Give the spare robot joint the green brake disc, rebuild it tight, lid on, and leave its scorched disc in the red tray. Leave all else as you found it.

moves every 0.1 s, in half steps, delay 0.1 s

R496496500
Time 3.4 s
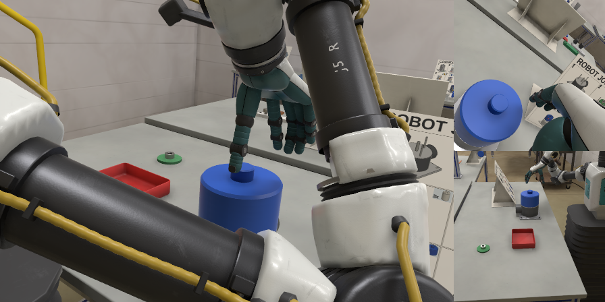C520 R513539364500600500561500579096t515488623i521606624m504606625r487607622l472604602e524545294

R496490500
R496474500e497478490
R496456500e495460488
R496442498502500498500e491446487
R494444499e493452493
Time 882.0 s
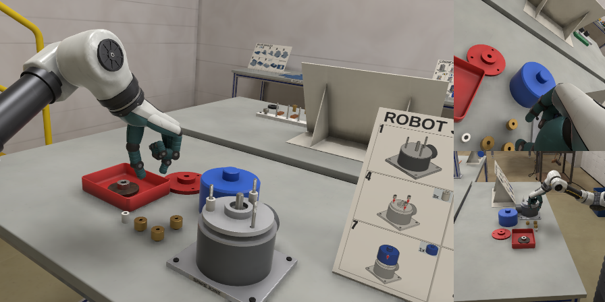C520 R470565401500600500577500564016t515525625i515568626m506544574r490540566l478539560e408550326

R437548533
R445554528498504500500
R460558520
R479552508
R492540499
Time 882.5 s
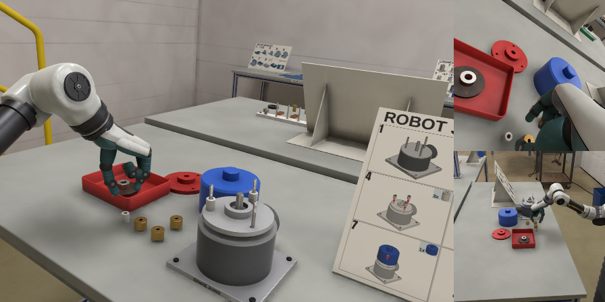C520 R456578408500600500579501561016t515525625i515568626m506544574r490540566l478539560e394566336

R500520498
hold
hold
hold
hold
R498502498
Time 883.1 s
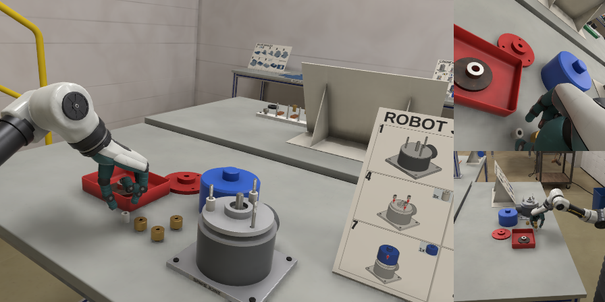C520 R456584408500600499579501561016t515525625i515568626m506544574r490540566l478539560e391568335

R500506498
R500510498
R500510498
R500510498
R500508498
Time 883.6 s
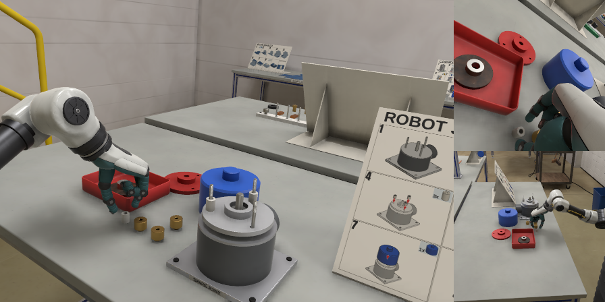C520 R456586408499600499579501561016t515525625i515568626m506544574r490540566l478539560e390568335

R500508498
R498508498
R498510498
R498510500
R498508500
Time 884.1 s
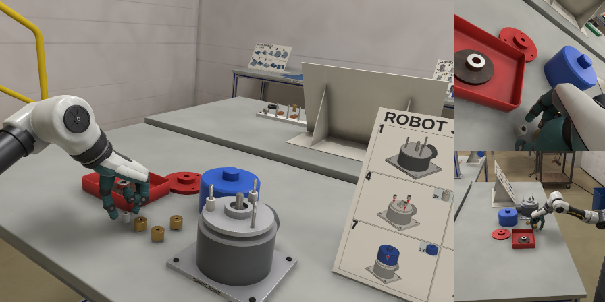C520 R456589407500600499579501561016t515525625i515568626m506544574r490540566l478539560e389568334

R498502500
R498498500
hold
hold
Rt500506500i500494500
hold
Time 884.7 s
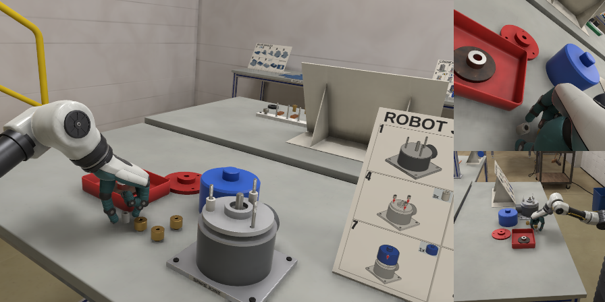C520 R457591407499600499579501561016t515525625i515568626m506544574r490540566l478539560e389569334

Ri500494500
Rt500505500i500495500
Rt500503499i500496499
Rt500507498i501492498m500500498r500501498l501501498
Rt500502499i500497499m500500501r499500500l501500500
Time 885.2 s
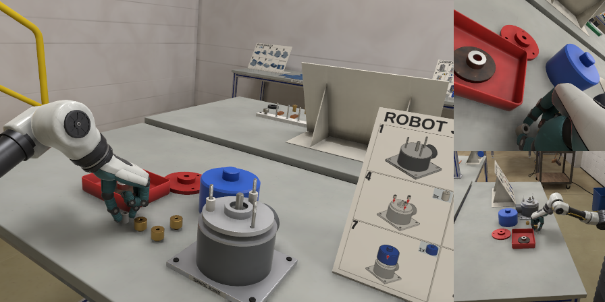C520 R457591407500600499579501561004t515533624i516560625m506544574r490540566l478539560e389569334

Rt500506499i501494499m500499499r500500499l500500499
Rt501508498i501492498m500500497r500500497l500500497
Rm500500497l501500497
Rt501508498i501491497m500500497r500500497
Rt501506499i501493498m500500497r500500497l500501498
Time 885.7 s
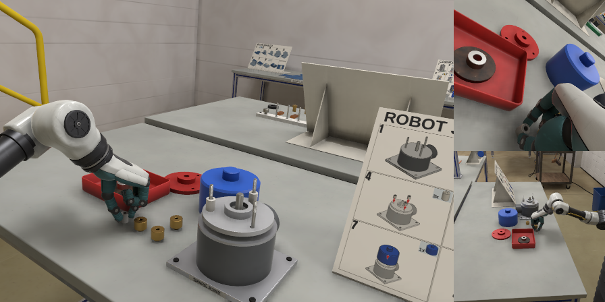C520 R457591407500600499579501561002t515534624i516558625m506544571r490540562l479539556e389569334

Rt501505499i501494498m500500497l500500498
Rt501504499i501496499m500500497r500501498l500501498
Rt500504499i500497499
Rt500503499i500498499m500499500r500501500l500501501
Rm500500502r500500501l500500502
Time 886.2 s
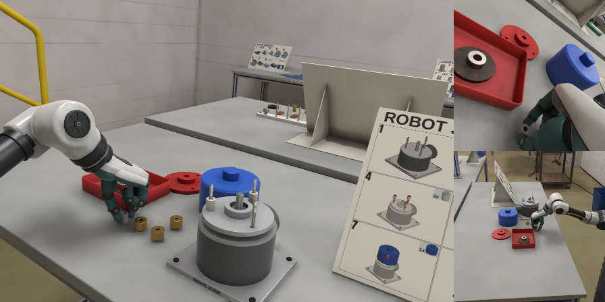C520 R457591407500600499579501561003t515533624i516559626m507544567r490541560l479540554e389569334

Rt500502499r500500502
Rt500504499i500496499m500500502l500499502
R498494500t501508498i501492498m499500500l500499500
R498476500t501509498i501491498m500500497r499501498l500500498
R500452498
R508430495500502500500t500507498i501493498m500500497r500500497l501501498
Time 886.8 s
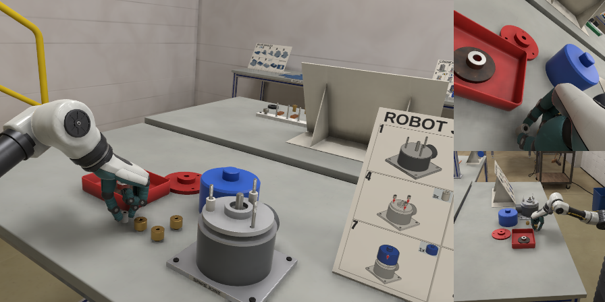C520 R457590407500600499579501561002t515534624i516558626m506544568r490541561l479540555e389568334

R517424490t501505499i501495498m500501498r500501498l500501498
R530426483500506500500t501504499i501496499m500501500r500500499l500501499
R544434477500508500500t500503499i500497499m500500501r500500501l500500501
R552438477502508500500t500503499m500499503r500499502
R554440476500508500500t500502499i500497499m500499503r500499503l501499502
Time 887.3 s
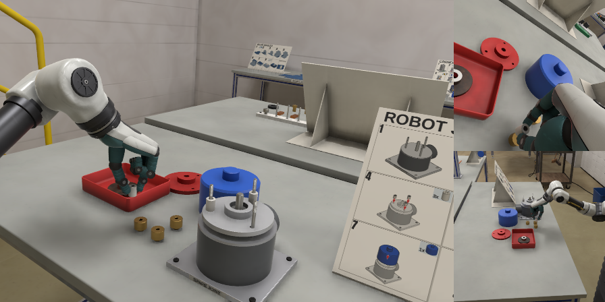C520 R463573404500600499581501558003t515533624i516559626m506545566r490542559l478541553e400560331

R558438474500508500500i500498499m500500503l501499502
R557440472500508500500r500500502l500499502
R559438470500508500500m500500502l500500502
R557444468500508500500t501506498i501494498m500500501l500500501
R559450464500508498500t501509498i502491498m500500498r500500498l500501498
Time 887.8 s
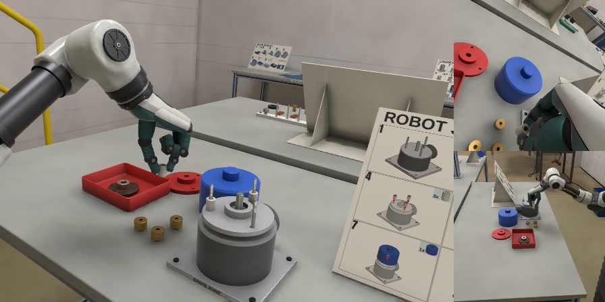C520 R478559397499600500585501552004t515533624i516559625m507544570r490541562l479539556e411547329

R560460458500510498500m500500497r500500497l501501498
R557470452500510498500i501491497m500500497l501501498
R557478446500508500500t500507498i500492497m500500497r500501497l500501498
R554484442500508500500t500505499i500494498m500500497
R556482440502508498500t500504499i500496499m500500499r500501499
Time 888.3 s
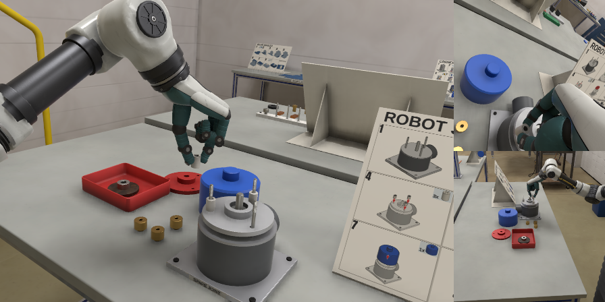C520 R493551387499600500589501546002t515534624i516558625m507544567r490541559l479541554e417538327

R558482440500508498500t500503499i500497499m500500501r500500501l500499501
R560482442500508498500i500498499m500500503r500499502
R555484448500508498500t500502499m500500503r500499503l501499502
R547486453500506498500m500500503l501499502
R533502466500504500500t501505499i501495499r500500502
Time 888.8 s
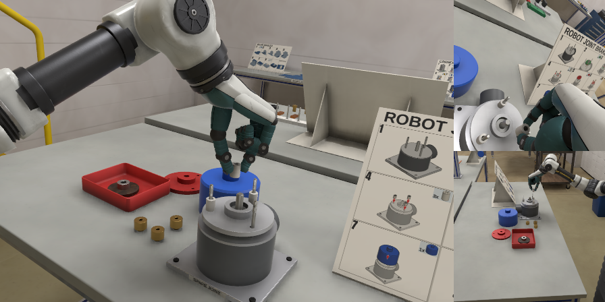C520 R508548372499600500592501540003t515533624i516559625m507544568r490541560l478540554e420531327

R520516482t501509498i501492498m500500499r500500499l500500499
R509516493500502498500m500500497r500500497
Rl500501498
Rt501505499i501493498m500500497r500501498l500501498
Rt501504499i501495498m500500499l500501499
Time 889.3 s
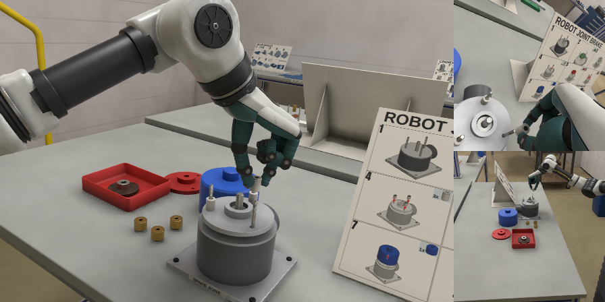C520 R514550367499600500593500538002t515534624i516559626m507544567r490541559l479540554e421530330

Rt501503499i501496499r500501500
Rt500503499i500497499m500500502r500500502l500500502
Rt500503499i500498499m500500503r500499503l501499502
Rt500502499i500498499m500500503l501499503
Rt500502500m499500503r500499502
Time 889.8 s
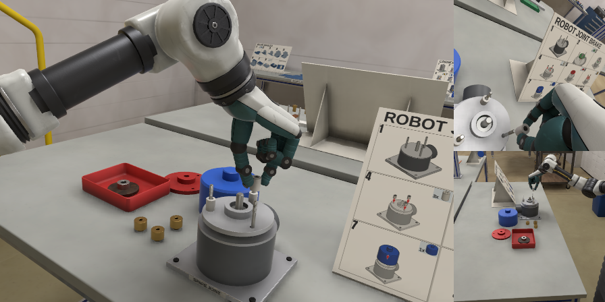C520 R514550367500600500593500538003t516533624i516559625m507544567r490542560l478541554e421530330

R494496499t500506499i501494499
Rt500509498i501491498m500500498r500501498l500501498
Rt501509497r500500497l500500498
Rt501507498i501493498m500500497r500500497l500500498
Rt501505499i501495498m500500498r499501498l500500498
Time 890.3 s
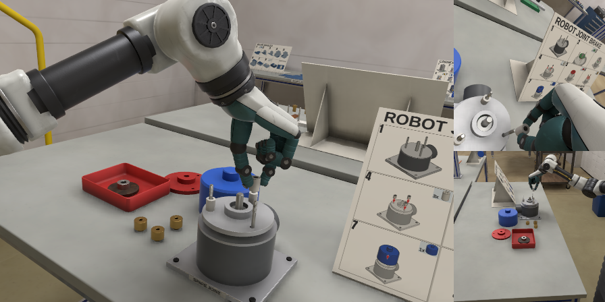C520 R514550367500600500593500538002t515534624i516558626m507544568r490541560l479540555e421530329

R496496500t501504499m500500499r499501500l500501500
R496498502t500503499i500497499m500500501r500500501l500500501
R498504504m500500502r500499503l500500502
R502510504t500503499m500500503l500499502
R502512504i500497500r500500502
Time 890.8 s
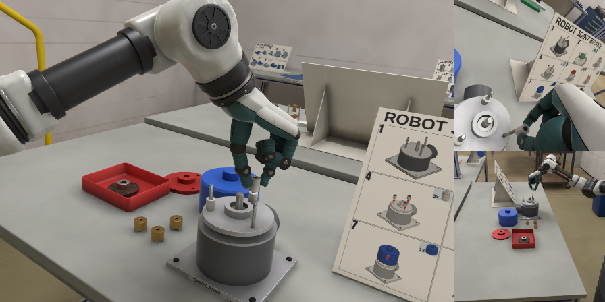C520 R514551368500600500593500538003t515533624i516559626m507544568r490541560l478540554e421530330

R500510502t500502500m500500502r500500502l501499502
R498508502m500500502
R498506500
Ri500498499r500500501l500500501
hold
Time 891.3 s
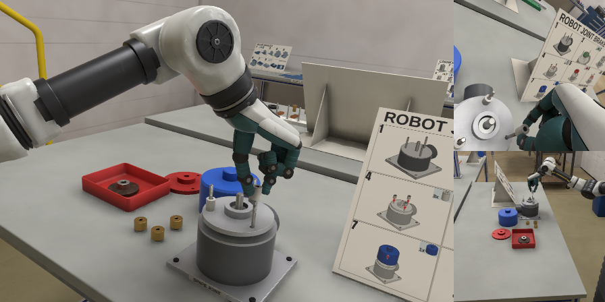C520 R515554368500600500593500538004t515533625i516559626m507544571r490541563l479539557e421531332

Rm500500501
hold
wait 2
R496498498
hold
R496498498
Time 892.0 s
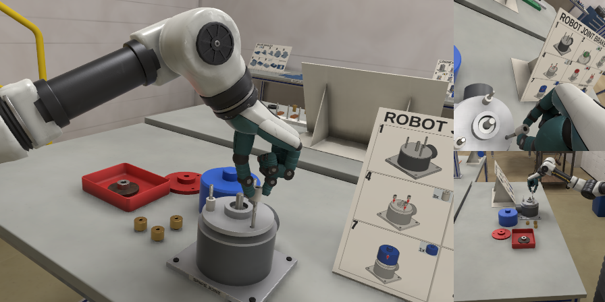C520 R515554368500600500593500538004t515533625i516559626m507544572r490541564l479539558e421531332

R496498500
R496500500
R496500500
R498500498
hold
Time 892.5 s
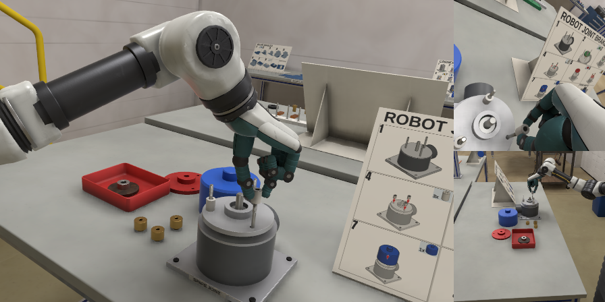C520 R515555368500600500593500538004t515533625i516559626m507544572r490541564l479539558e421532332

R496500500
hold
hold
R496496500
R496498500
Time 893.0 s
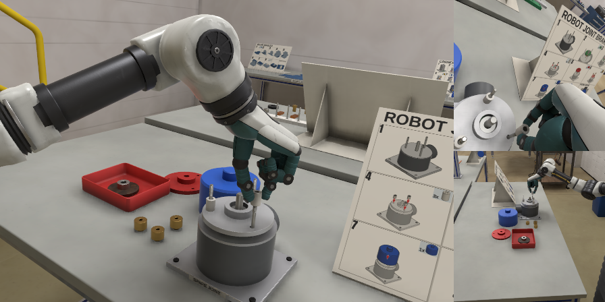C520 R515556368500600500593500538004t515533625i516559626m507544572r490541564l479539558e421532332

hold
R498498498
R498498498
hold
hold
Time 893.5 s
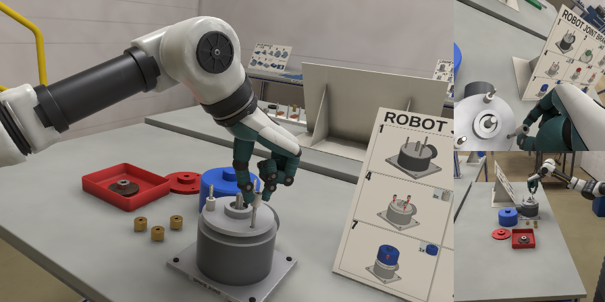C520 R515556368500600500593500538004t515533625i516559626m507544572r490541564l479539558e421532332

R496498500
R496500500
R496504500
R496504500
R496506500
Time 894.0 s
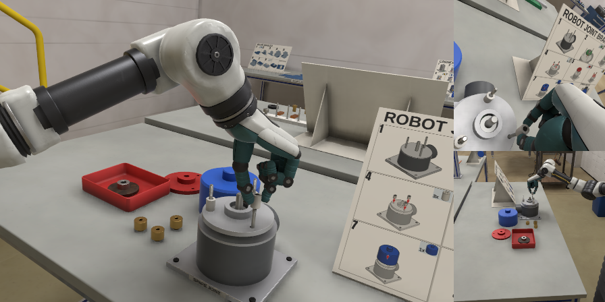C520 R515557368500600500593500538004t515533625i516559626m507544572r490541564l479539558e420532332

R496504500
R496506500
R496506500
R496506500
R496506500
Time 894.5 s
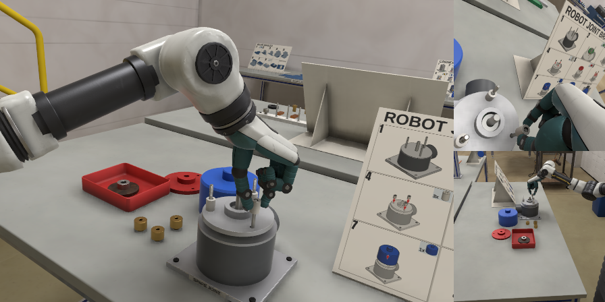C520 R515560368500600500593500538004t515532625i516559626m507544572r490541564l479539558e420533331

R496504500
R498504500
R498506500
R496506500
R494508501t501503499
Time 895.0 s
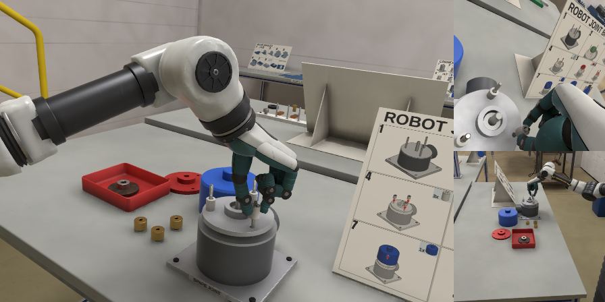C520 R515562368500600500593500538004t515532625i516558626m507544572r490541564l479539558e420534331

R496506500
R496506500
R498506500
R496506500
R498506500
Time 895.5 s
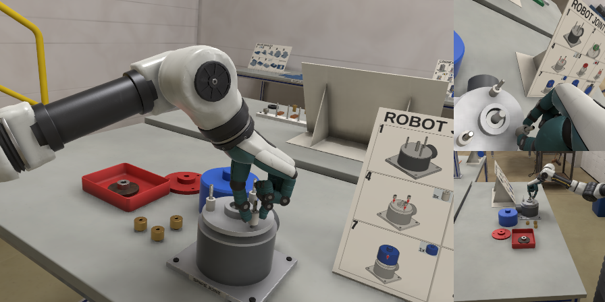C520 R515564368500600500593500538004t515532625i516558626m507544572r490541564l479539558e419535331

R496502500
hold
R496496500
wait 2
Rt500501500i500499500
Rt500501500i500501500
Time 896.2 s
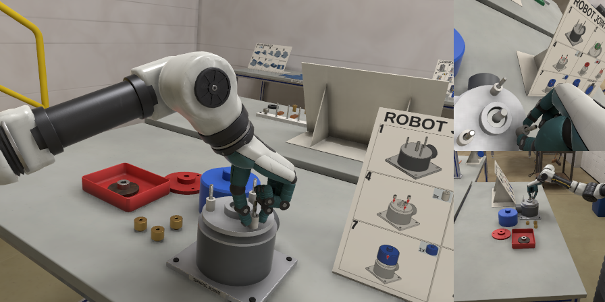C520 R515566368500600500593500538004t515532625i516558626m507544572r490541564l479539558e419535331

Rt500498500i500502500
Rt500496500i499504500
Rt500491500i499510500r500500501
Rt500494500m500500501l500500501
Rm500500502r500500502
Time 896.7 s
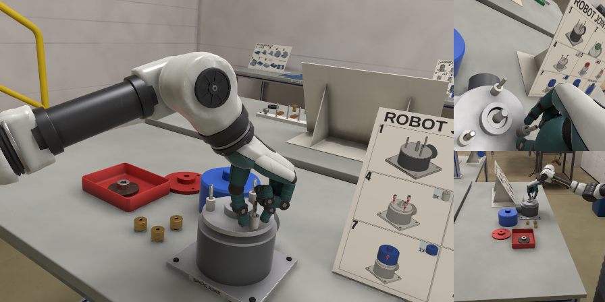C520 R515566369500600500593500538014t514526625i515565626m507544572r490541564l479539558e419535331

Rt501500500i500502500l500500501
Rl500500501
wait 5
R496484498
R496470498
R496462498
R496464496
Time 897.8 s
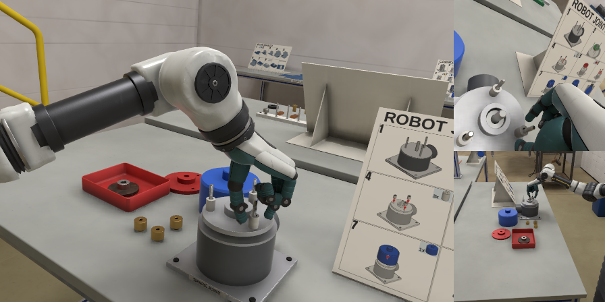C520 R515564368500600500593500538017t515525625i515569626m507544574r490541566l478539559e419535331

R498464496
R498464498
R498466500
R496470500
R498476498
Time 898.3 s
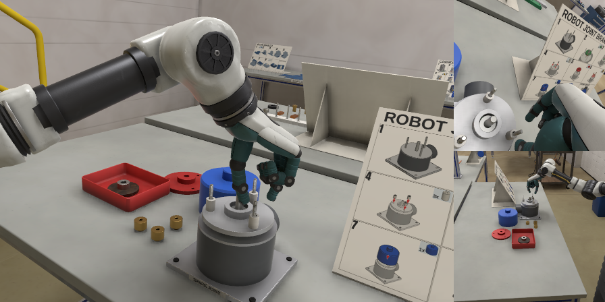C520 R515556368500600500593500538017t515525625i515569626m507544574r490541566l478539559e421532332

R496488498
hold
hold
Rt500499500i500501500m499499501
Rt500492501i501511501m499500511
Rt500478501i502523501m498513533
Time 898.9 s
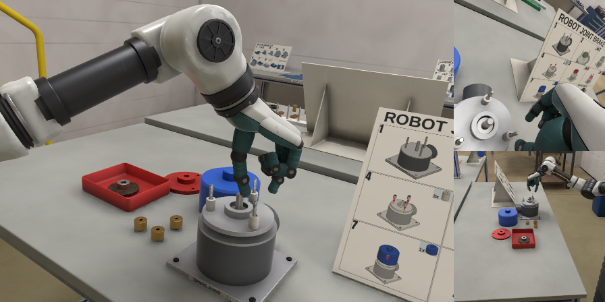C520 R515553368500600500593500538017t515525625i515569626m506544574r490541566l478539559e421531332

Rt500469499i505529499m498544547
Rt500471497i507523498m499558538
Ri507516497m502549517
Rm502526502
hold
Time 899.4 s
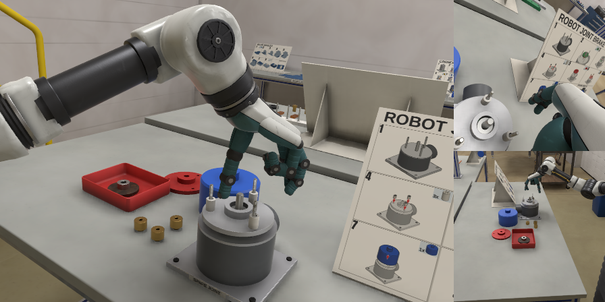C520 R515553368500600500593500538095t515490624i522603625m505597626r490541566l478539559e421531332

hold
hold
hold
R484486516t500515501i500486501m500489500
R471480535498502500500t500517501i500485501m500488500
R464480558498504500500t500515501i500486500m500488500
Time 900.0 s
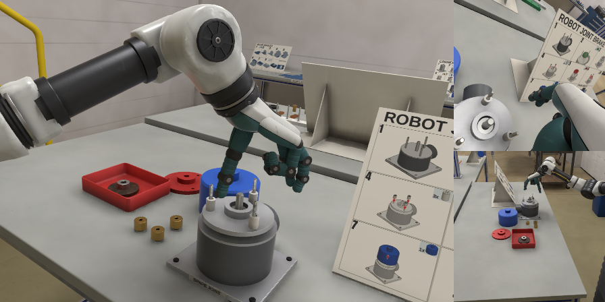C520 R515553369500600500593500537096t515491624i524603625m506604625r490541566l478539559e421531332

R463486574t500512500i500489500m500488500
R462492584t500507500i500494500m500488500
R465500586500502500500t500505500i500494500m500495500
R466502584t500502500m500495500
R466502582500502500500t500504500m500499500
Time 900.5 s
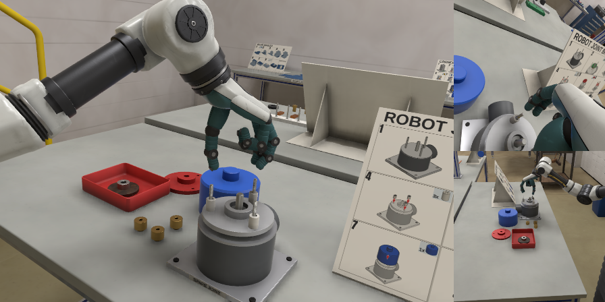C520 R507551387500600500594500535060t515510624i524584625m506585625r490541566l478539559e419537344

R468500580500502500500t500501500m500497500
R468502578t500504500i500497500
R468500576500502500500t500499500i500499500
R464500576500502500500
R466504578i500501500
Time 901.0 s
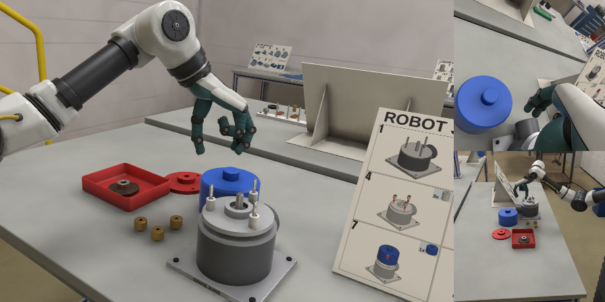C520 R499552407499600500594501534053t515514624i524581625m506582625r490541566l478539559e415541362

R468510580
R470514577
R470518575
R468522578
R468524580
